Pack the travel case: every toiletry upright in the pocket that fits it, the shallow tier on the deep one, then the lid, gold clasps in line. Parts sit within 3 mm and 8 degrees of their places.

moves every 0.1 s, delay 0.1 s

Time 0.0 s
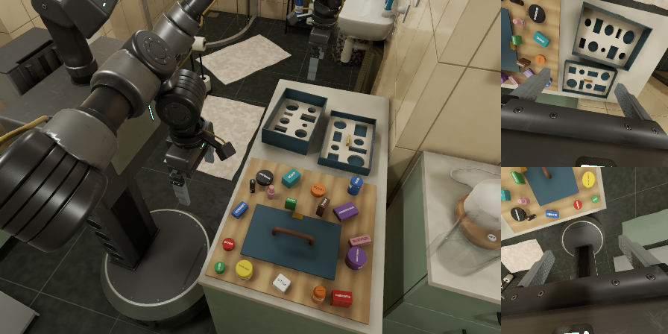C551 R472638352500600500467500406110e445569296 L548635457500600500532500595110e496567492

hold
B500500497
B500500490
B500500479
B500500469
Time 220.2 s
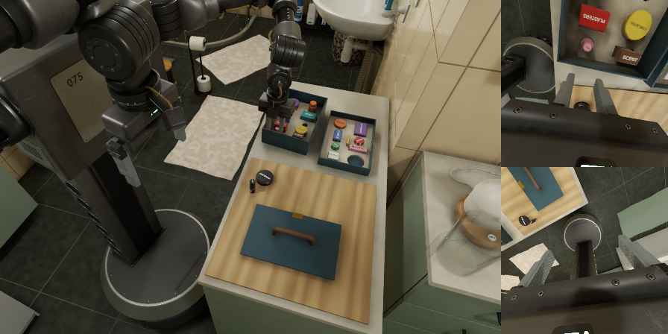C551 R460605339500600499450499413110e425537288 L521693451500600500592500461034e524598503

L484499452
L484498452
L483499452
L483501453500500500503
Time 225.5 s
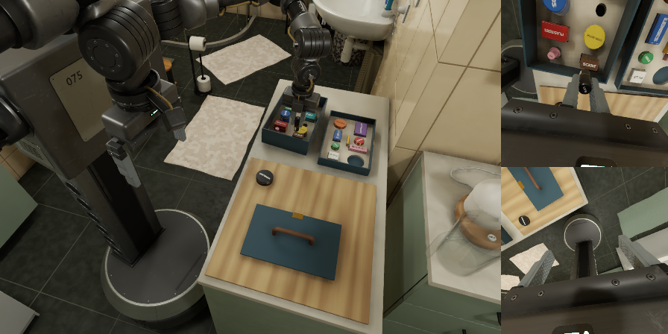C551 R460605339500600500450500413110e425536288 L541688455500600500592500461018e522594505

L522500539
L520500537
L517500531
L512500524
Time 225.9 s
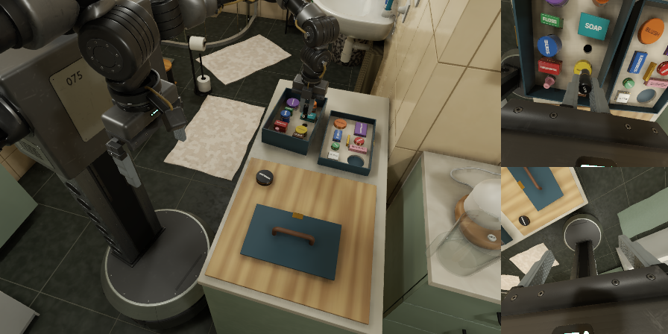C551 R460605339500600500450500413110e425536288 L550688472500600500592500461018e516595515

L507501515
L503503508
L501509502
L500515500
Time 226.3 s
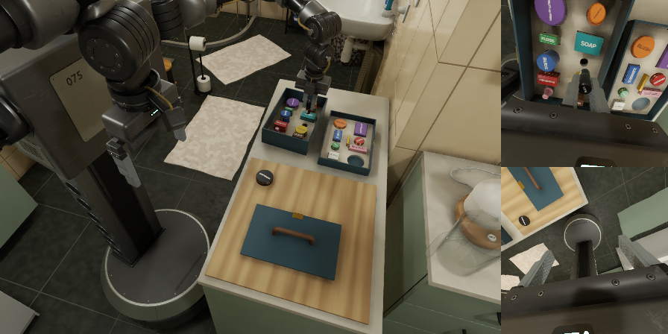C551 R460605339500600499450500413110e425536288 L552689477500600500592500461018e514596517

L499522499e504503495
L499525499
L499523500
L499519501
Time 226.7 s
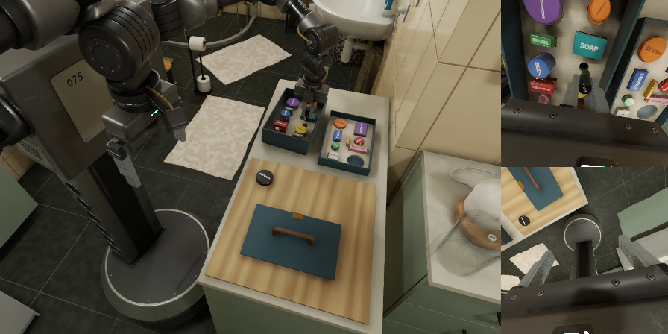C551 R460605339500600499450499413110e425537288 L552699477500600501592500461018e516598515

L499513501
L500507500
L500503499
hold
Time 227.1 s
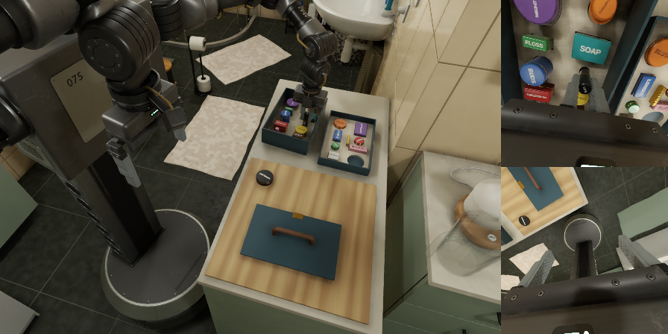C551 R460605339500600499450499413110e425537288 L552704477500600501592500461018e517600514

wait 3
L499499500
L499500501
L499500501
L499501501
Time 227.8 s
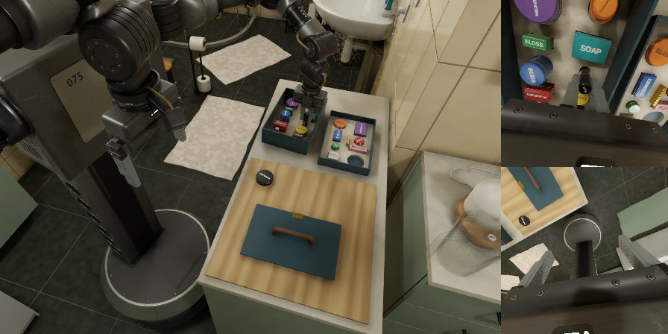C551 R460605339500600499450499413110e425537288 L552704477500600501592500461018e517600514

L499502500
L500504500
L500506501
L500508501
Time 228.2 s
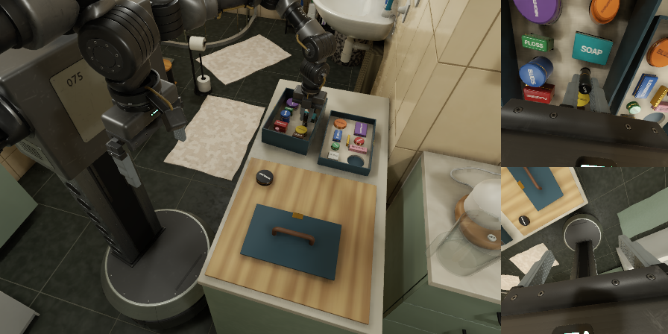C551 R460605339500600499450499413110e425537288 L552704477500600501592500461018e517601514

L499508500
L499506500
L499503500
L499501500
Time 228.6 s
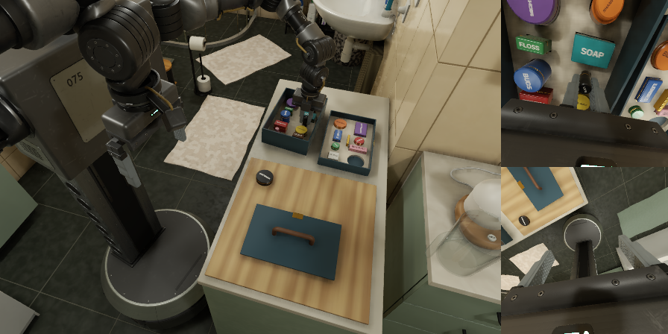C551 R460605339500600499450499413110e425537288 L552708477500600500592500461018e517602513

hold
hold
L500501500
L500502500
hold
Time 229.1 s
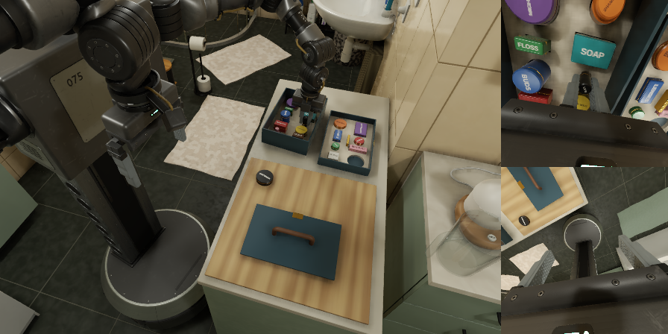C551 R460605339500600499450499413110e425537288 L552708477500600501592500461018e517602513

hold
hold
L500500500500500500515
L500500500500500500506
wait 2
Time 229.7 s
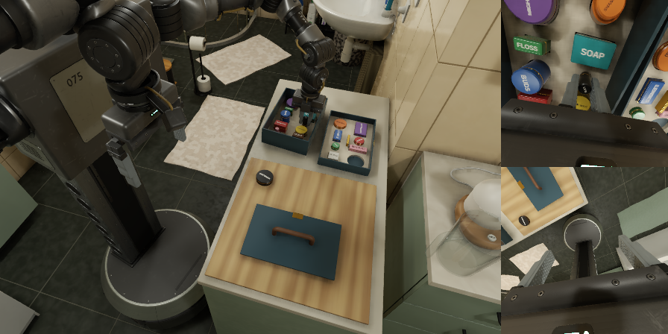C551 R460605339500600499450500413110e425537288 L552709477500600501592500461027e517602513

hold
hold
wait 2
L500496500
L499491500
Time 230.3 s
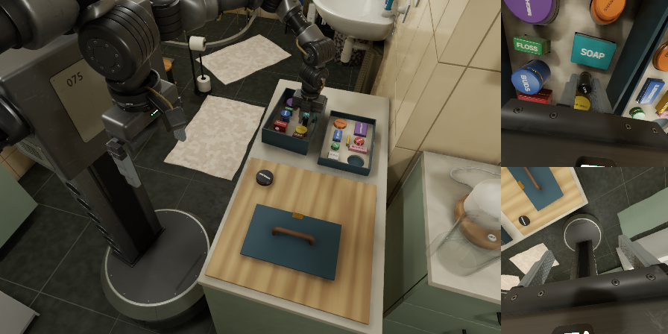C551 R460605339500600499450499413110e425537288 L552709477500600501592500461024e517602513

L499483500
L499476500
L501471500
L501473499
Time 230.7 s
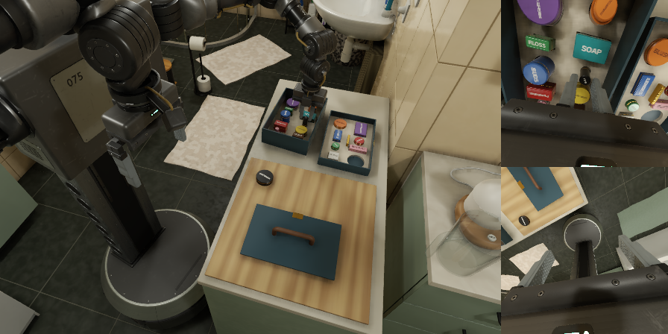C551 R460605339500600499450499413110e425537288 L552701478500600500592500461024e516600515

L500480498500501500500
L498488495500503500500
L494495489500508501500
Re500501500 L491499481500512501540e507496490
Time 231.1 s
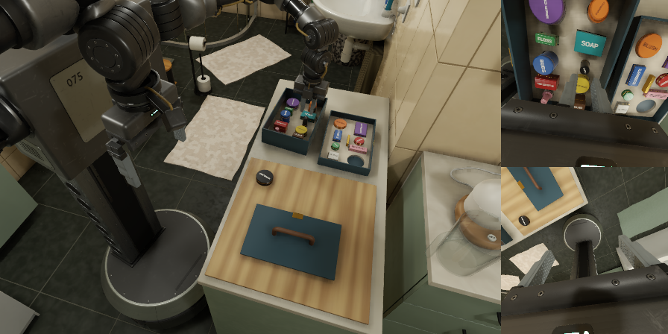C551 R460605339500600499450499413110e425537288 L551693476501600500591500459024e514597517

L488499473500515500540e509495486
L487498467500517500540
L482498465500518500540
L477499463500518500532
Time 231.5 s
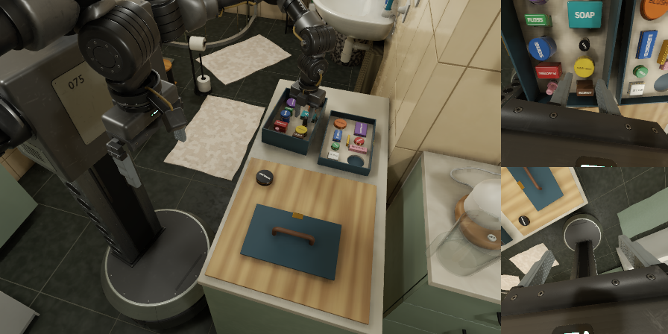C551 R460605339500600499450499413110e424538289 L546693464500600500580500439048e518596512

L475500461500518500500
L476500461500518500500
L476500461500518501500
L475500460500518501500e517497466
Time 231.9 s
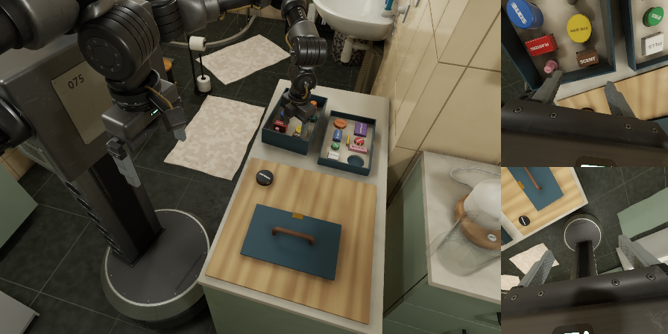C551 R460605339500600499450499413110e424537289 L536693448501600501561500421072e524595502

L475501461500517500500e516497464
L474501461499518500500e514499462
Re498499501 L474501463500518500500
L475498464500518500500
